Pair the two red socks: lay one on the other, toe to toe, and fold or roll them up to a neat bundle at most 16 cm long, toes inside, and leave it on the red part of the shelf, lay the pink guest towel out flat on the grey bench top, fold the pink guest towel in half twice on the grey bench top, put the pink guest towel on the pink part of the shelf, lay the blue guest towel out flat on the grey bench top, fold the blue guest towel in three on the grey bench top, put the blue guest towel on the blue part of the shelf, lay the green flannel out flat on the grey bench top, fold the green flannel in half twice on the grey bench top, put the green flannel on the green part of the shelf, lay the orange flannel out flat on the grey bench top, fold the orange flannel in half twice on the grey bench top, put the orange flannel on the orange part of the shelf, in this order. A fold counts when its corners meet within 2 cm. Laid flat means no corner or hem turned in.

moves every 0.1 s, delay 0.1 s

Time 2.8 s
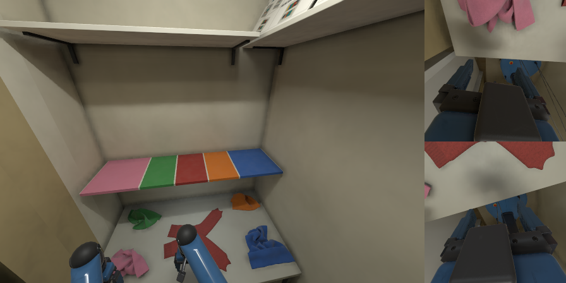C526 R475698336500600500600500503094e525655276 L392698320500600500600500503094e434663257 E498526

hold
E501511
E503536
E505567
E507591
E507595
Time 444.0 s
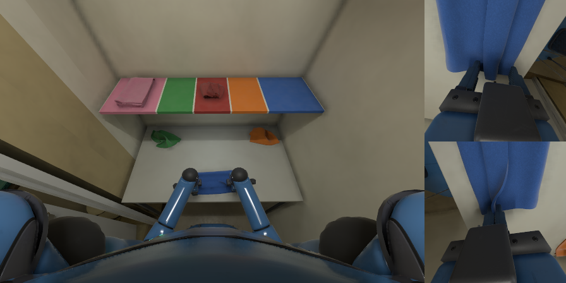C554 R529715324499599516490484598006e555656238 L472719321499600507510507401066e443656243 E500554

R501492495509500501500
R501491495512500501500
R501491495514500501500
R500491495515500502500
R501493495514500502500
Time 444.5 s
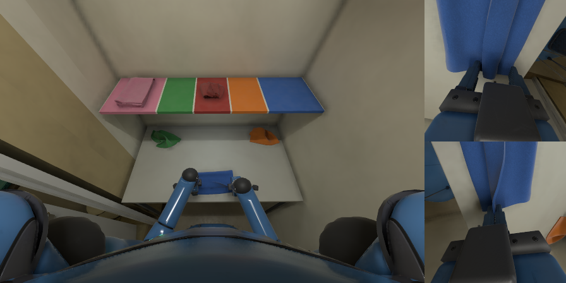C554 R530710321497593537491462592006e561653225 L472719321499600507510507401066e443656243 E500554

R501494496513500501500
R501497497511500501500
R501499498508500501500
hold
R500500499
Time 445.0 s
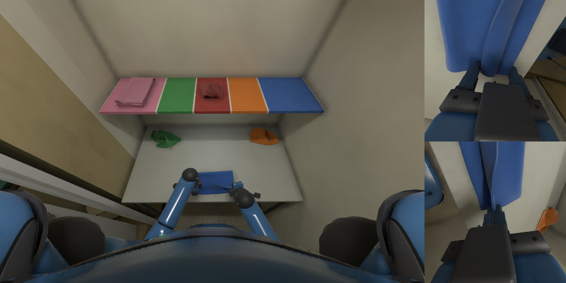C554 R530708319495585553492447585006e566650217 L472719321499600507510507401066e442656243 E500554

hold
hold
L500494500499500499500
L500486500
L502482502499500498500
L504481503498501497500
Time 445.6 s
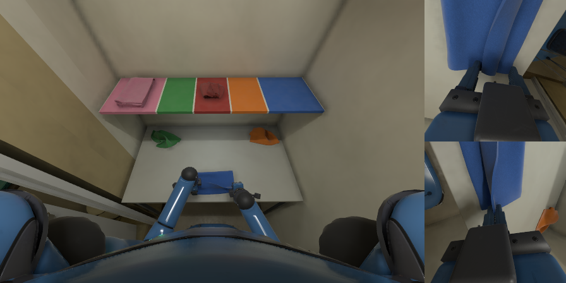C554 R530708319495585552491447585006e566650216 L472716321500600506510506401066e443656244 E500554

L511483504498502495500
L520487505498503494500
L527491505497504494500
L531493505497504494500
L532496505499503494500
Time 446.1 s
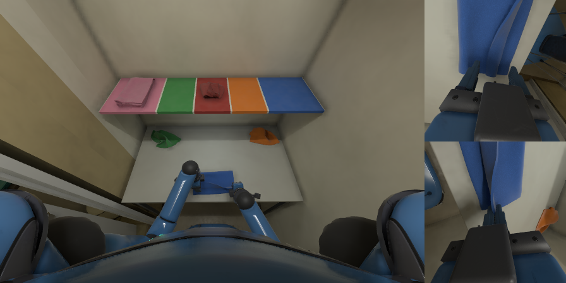C554 R530708319496585552491447585006e566650216 L482708324510599501505501400066e446656250 E500554

L531499504500503494500
L527500502500502495500
L524500502500502496500
L520501501500502497500
L515501501500501498500
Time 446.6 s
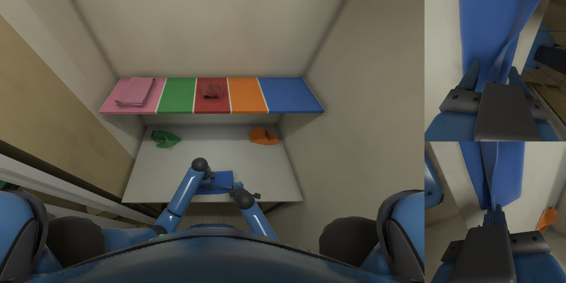C554 R530708319496585552491447585006e566650216 L497708325519598500500500400066e449656255 E500554

L508501501
L502500500500500499500
hold
hold
hold
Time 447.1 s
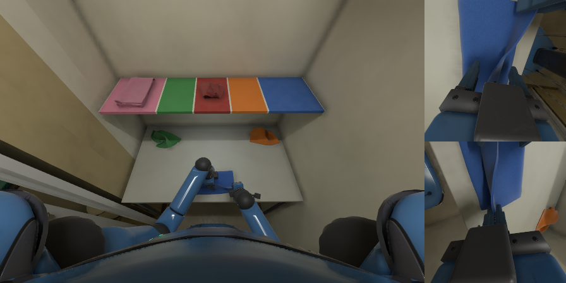C554 R530708319495585552492447585006e566650216 L500708325521598500500500400066e449656256 E500554

hold
L500504500500500501503
L500508499500500502493
L500511498500500502500
L499512497500500503484
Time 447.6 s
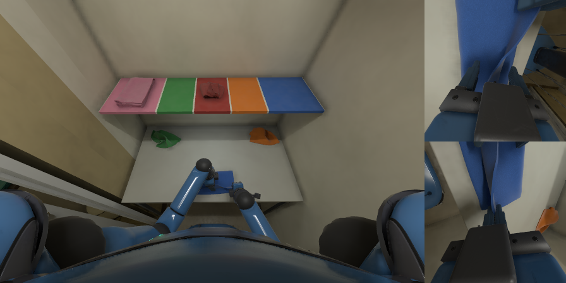C554 R530709319495585552492447585006e566650216 L500711325519598500500500400069e449656256 E500554

L496512493500500504500
L492510490500500506473
L488506490500499506500
L486502492500498505493
L484501494500497505500
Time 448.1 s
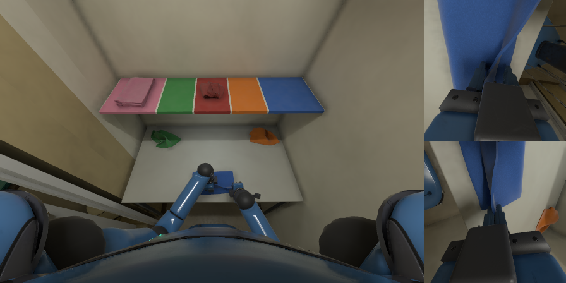C554 R530708319495585552492447585006e566650216 L495716321509600500501500400035e448656253 E500554

L482501496500497505500
L482500497500498504500
L481500498500498503496
L482500499500498503500
L482500499500499503500
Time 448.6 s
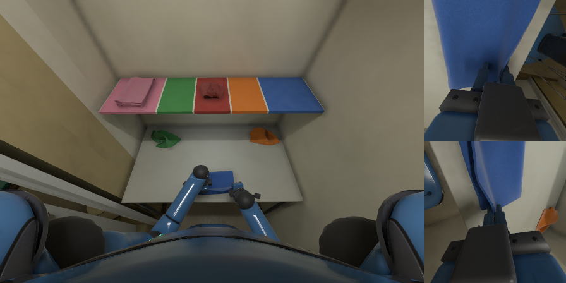C554 R530708319495585552492447585006e566650216 L485716319502600500506500400031e445656249 E500554

L482500499500499502500
L482500498500498501500
L483499499500498501500
L486499500500498501497
L489499499500499500507
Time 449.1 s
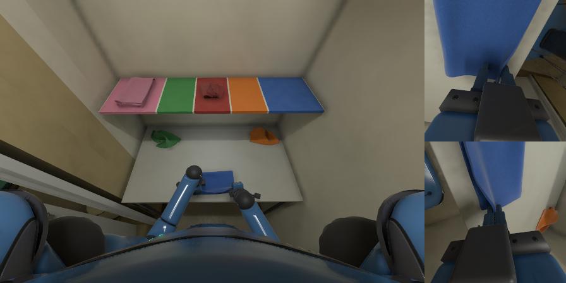C554 R530708319495585552492447585006e566650216 L476716319500600500509500400031e444656246 E500554

L491500499500499500500
L495500499
hold
hold
hold
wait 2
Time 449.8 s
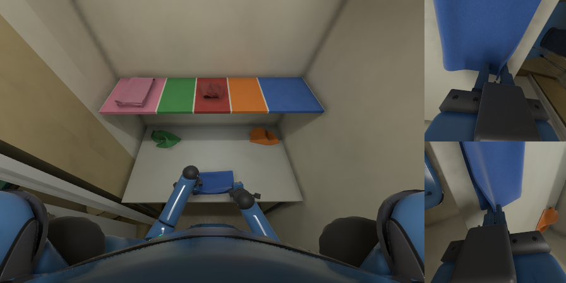C554 R530708319495585552492447585006e566650216 L474716318500600500510500400028e443656245 E500554

hold
hold
L500499500
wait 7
L500501500504500500500
L499502500508500501500
L499502500510500501500
L499501500510500501503
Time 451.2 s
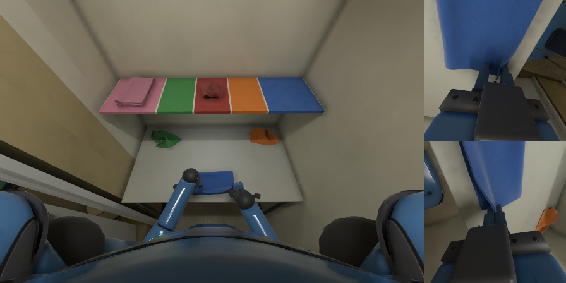C554 R530709319495585552492447585006e566650216 L474716319499600510510510401028e441656240 E500554

L499502500510500501500
L500502500510500501493
L499502498509500501500
L500501497508500501480
L500500496506500500500
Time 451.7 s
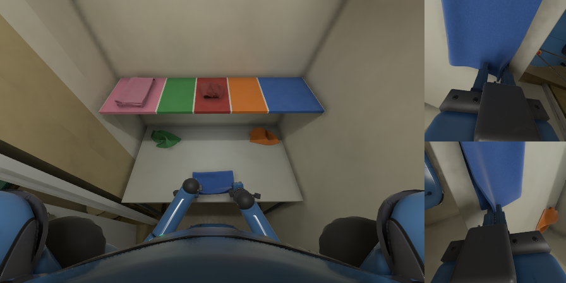C554 R530709319495585552492447585006e566650216 L473717318497596527509527404023e436655233 E500554

L501500495504500500477
L501499495
L501499495501500500500
hold
hold
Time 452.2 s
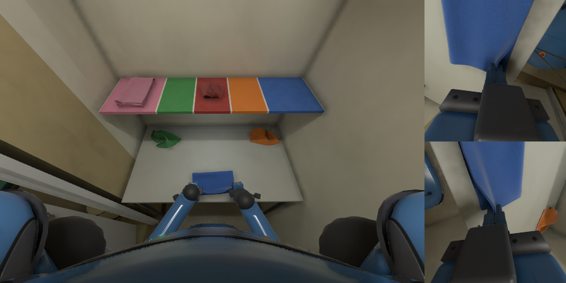C554 R530708319495585552492447585006e566650216 L474717316497595531509531405004e433654230 E500554

L500500500
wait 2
R500499500501500500500 L500497500503500500500
R500497501 L500493500506501501500
R500495501501501500500 L500489500509501501500
R500494502 L500486501512501501500
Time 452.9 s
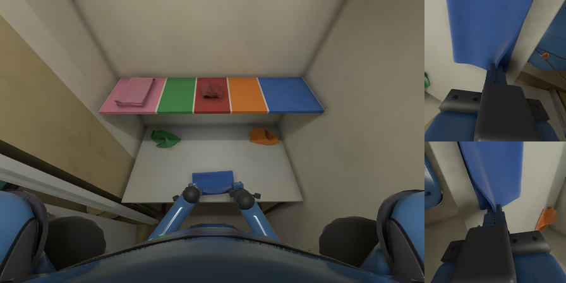C554 R530707319496584553492446584006e566650216 L474714316496592538508538408003e431653227 E500554

R500492504501501500500 L500482502514501501500
R500489506 L499479503513501501500
R500487508499501500500 L499477507
R499486511497501500500 L499476511501500500500
R499484515497500500500 L499476515498500500500
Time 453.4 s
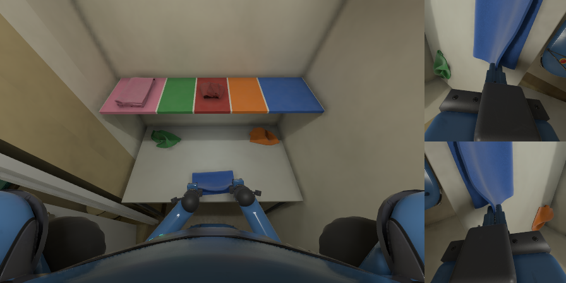C554 R530701323497585553493447585006e564651219 L473703319496585553507553415003e427652225 E500554

R499483517496500500500 L498476519496500500500
R498481520493500499500 L498477522493500500500
R498480523490500499500 L499480524490500500500
R498484526489500499500 L499484526489500499500
R499489528488500499500 L498488528488500499500
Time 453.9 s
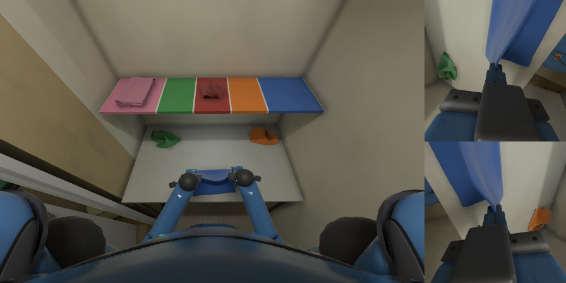C554 R529692335497592540493460591006e555656237 L473691331497592540507540409003e439656238 E500554

R499494529488500499500 L498492528488500499500
R499498529488500499500 L499495526488499499500
R499500527489500499500 L499496523489499500500
R499500525490500499500 L498496521490500500500
R498500520492500499500 L499498516492500499500
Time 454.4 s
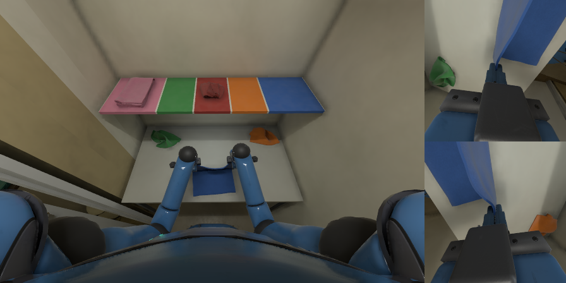C554 R529691350499598520492480598006e548655263 L472688344498598519508520402003e449655261 E500554

R498500515494500499500 L499499511494500499500
R499500507 L500499506
R499499502499500500500 L500499501499500500500
hold
R500499499 L500500499
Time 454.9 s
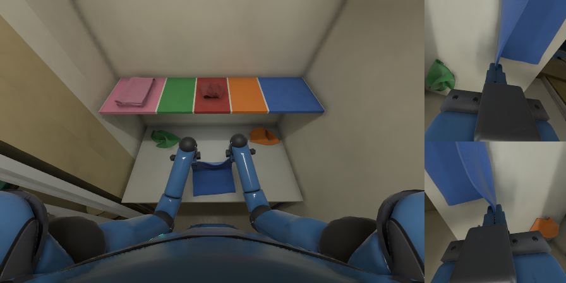C554 R528691354500599514492486599006e546653271 L472688348499599514508514401003e450654267 E500554

hold
hold
hold
hold
hold
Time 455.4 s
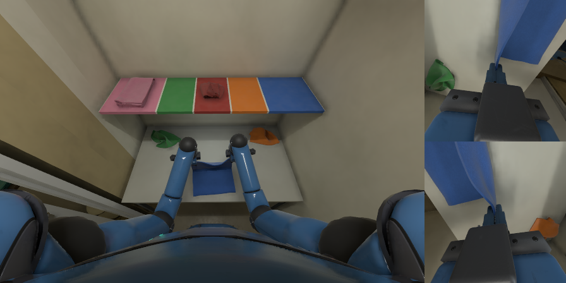C554 R528691354500599514492486599006e546653271 L472688348499599514508514401003e450654266 E500554

hold
R501500494503500500500 L501500494502500500500
R502501488506500501500 L501500487505500500500
R503503481509500501500 L501502480509500501500
R504503477511500501500 L502503475511500501500
R505504474512500501500 L502504473513500501500
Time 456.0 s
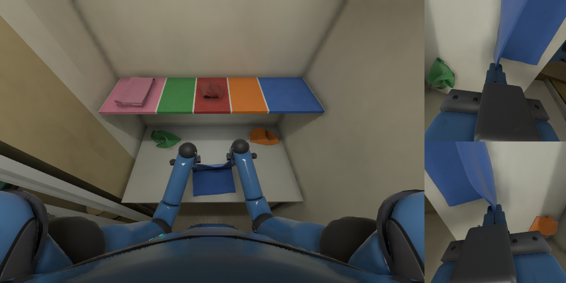C554 R529692348499597524492476597006e549656256 L472689341498597523508523403003e447656253 E500554

R505506475513500501500 L502505474514500501500
R504510476514500501500 L501509476514500501500
R503512477514500501500 L500514478514500501500
R503514478514500501500 L500517479514500501500
R502516479515500501500 L501519480514500501500
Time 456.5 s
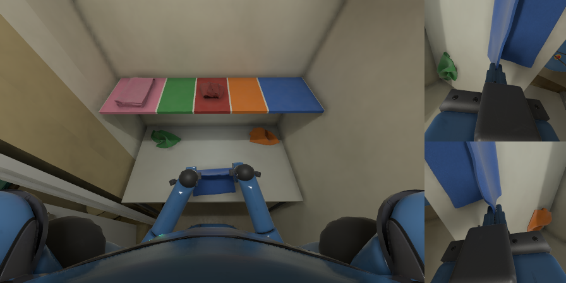C554 R531696335497588547493453588006e558654229 L473694328496588547507547412003e434654230 E500554

R502518481514500501500 L501520481514500501500
R502520483513500502500 L501521483514501501500
R502523486513500502500 L501523485513501501500
R502525488512500501500 L502525487511500501500
R501522491509500501500 L502525490508500500500
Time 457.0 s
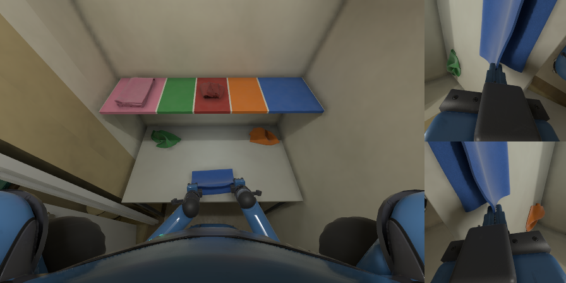C554 R533708326495573568494432573006e567649213 L473706319495573568505568427003e419650225 E500554

R500519493505500501500 L501523493506500500500
R499515496503500500500 L500519495504500500500
R500511498503500500500 L500514497502500500500
R500505499
R500502500 L500501500
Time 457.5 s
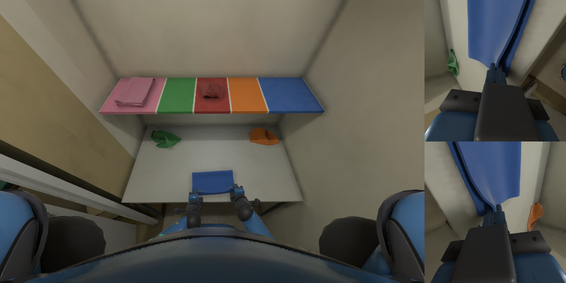C554 R532716323495567574495426567006e569648213 L474717316494567574505574433003e417650227 E500554

R500500500 L500500500
hold
L500500500501500500500
hold
R500499500500500500505 L500498500500500500514
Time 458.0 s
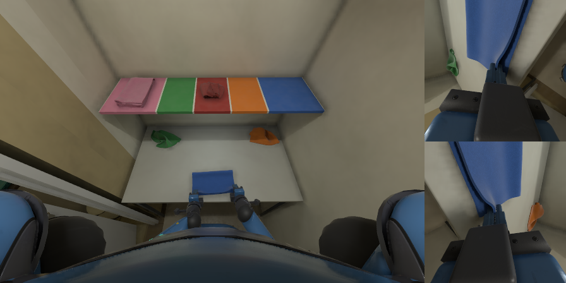C554 R532716323495567574495426567006e569648213 L474717316495567574505574433003e417650227 E500554

R500497501 L500496501500500500509
R500496502499500500516 L500494502500500500520
R499495503 L500494503499500500500
R499494503498500500528 L500494503498500500531
R499494502 L500494502498500500500
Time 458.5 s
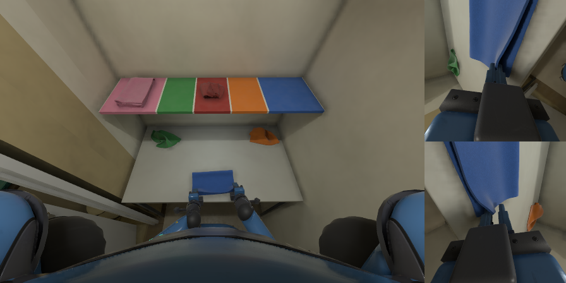C554 R532714324495568573495427568032e568648213 L474714317495568573505573432005e418650226 E500554

R500495500497500499506 L500495499497500500533
R501497496494500499500 L501497495495500500500
R502497491492500499500 L501497490493500499507
R502497485491500500500 L501497484491500499500
R502494483490500499500 L501493482489500499500
